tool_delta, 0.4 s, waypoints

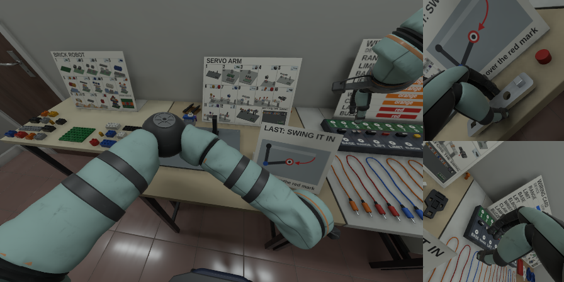R 372 234 306, 27 95 -13, 46 -1 89, 32, tips 13 17 105, 18 61 105, 3 62 106. L 173 446 171, 1 100 2, -18 2 -98, 23, tips 12 -20 105, 18 -55 105, 3 -56 105. Base. Head 9 32. Camera 1266, -3 72 69, 100 4 0

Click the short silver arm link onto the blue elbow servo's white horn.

R500500500500500500501t500500500i500500500m500500500 L399441423500498498486t501483496i500511497m500506498 E499500
